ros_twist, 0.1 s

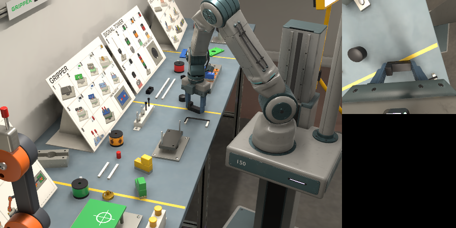R -26 -360 17, 0 0 -100, 12 99 0, 60. Base. Camera 1366 377 899, -74 -45 -50, -52 85 0

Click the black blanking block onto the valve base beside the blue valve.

twist: {linear: {x: 0.000, y: 0.000, z: 0.060}, angular: {x: 0.00, y: 0.00, z: 0.00}}
gripper: {position: 0.050}
cmd_vel: {linear: {x: 0.000, y: 0.000}, angular: {z: 0.00}}
